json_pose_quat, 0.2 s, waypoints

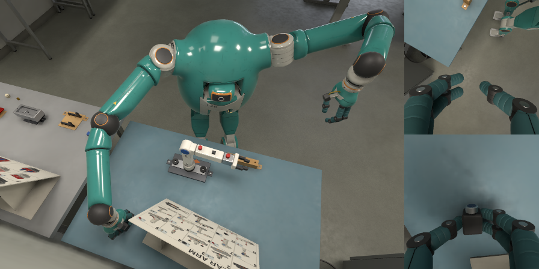R 593 -453 22, 1 0 -100, -80 60 -1, 22, tips 0 -19 144, 12 20 146, -12 20 146. L 319 373 301, -1 -1 -100, -99 -12 1, 24, tips 0 21 145, 12 -20 147, -12 -20 146. Base. Camera 767 -138 967, -52 4 -85, 10 100 -1
{"right": {"position": [0.593, -0.453, 0.022], "rotation": [0.006, -0.449, 0.894, -0.003], "gripper": 0.022, "thumb": [0.000, -0.019, 0.144], "index": [0.012, 0.020, 0.146], "middle": [-0.012, 0.020, 0.146]}, "left": {"position": [0.319, 0.373, 0.301], "rotation": [0.005, 0.749, -0.662, 0.001], "gripper": 0.024, "thumb": [0.000, 0.021, 0.145], "index": [0.012, -0.020, 0.147], "middle": [-0.012, -0.020, 0.146]}, "base": [0.000, 0.000, 0.000]}

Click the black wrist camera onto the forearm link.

{"right": {"position": [0.593, -0.453, 0.036], "gripper": 0.007, "thumb": [0.000, 0.009, 0.129], "index": [0.012, -0.003, 0.136], "middle": [-0.012, -0.004, 0.136]}, "left": {"position": [0.319, 0.373, 0.302], "index": [0.012, -0.021, 0.147], "middle": [-0.012, -0.021, 0.146]}}
